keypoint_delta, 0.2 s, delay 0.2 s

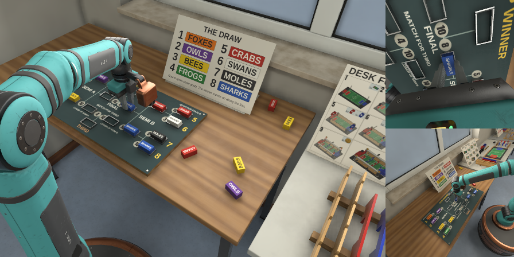R -241 718 836, 0 100 0, 58 0 82, 23. Camera 1556, 0 71 70, 100 0 0

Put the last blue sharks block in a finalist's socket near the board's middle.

R500502499487501481514501519
